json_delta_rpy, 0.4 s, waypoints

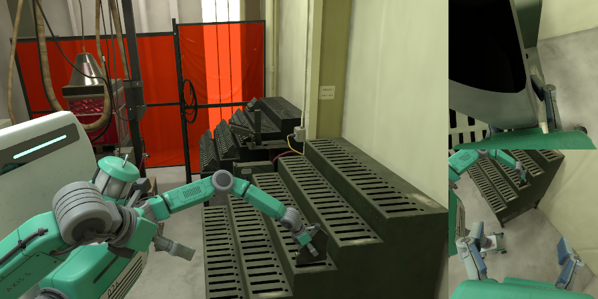R 419 -235 1629, 26 69 -68, 92 -39 -3, 116. L 718 573 1061, 50 19 -84, 36 -93 0, 26. Base. Camera 700 -746 2025, -27 90 -33, 96 27 -5

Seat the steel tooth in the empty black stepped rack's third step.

{"right": {"position": {"x": -3.2, "y": -2.9, "z": 0.5}, "rotation": {"roll": 0.1, "pitch": -0.1, "yaw": 0.0}}, "left": {"position": {"x": -4.7, "y": -2.6, "z": -4.5}, "rotation": {"roll": 0.2, "pitch": -0.4, "yaw": 0.0}, "grip": 0.00}}
